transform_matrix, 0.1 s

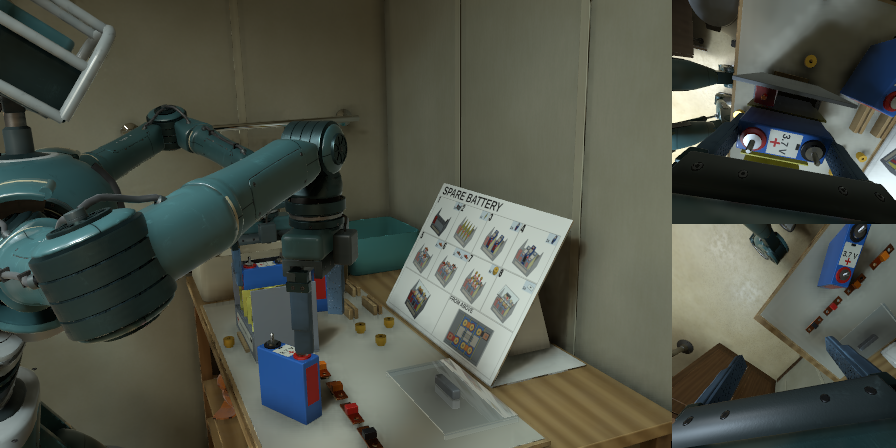R 366 -334 1002, -1 0 -100, 60 80 -1, 110. L 414 164 908, 0 0 -100, 100 0 0, 100. Base. Camera 158 -999 1289, 32 92 -23, 94 -34 -5
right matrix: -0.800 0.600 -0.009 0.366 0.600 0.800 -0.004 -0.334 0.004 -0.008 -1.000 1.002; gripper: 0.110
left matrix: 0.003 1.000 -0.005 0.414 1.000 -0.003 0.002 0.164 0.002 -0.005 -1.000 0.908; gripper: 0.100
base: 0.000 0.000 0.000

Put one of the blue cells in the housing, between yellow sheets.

right matrix: -0.800 0.600 -0.008 0.366 0.600 0.800 -0.004 -0.334 0.004 -0.008 -1.000 1.002
left matrix: 0.003 1.000 -0.005 0.413 1.000 -0.003 0.002 0.164 0.002 -0.005 -1.000 0.907; gripper: 0.090
base: 0.000 0.000 0.001
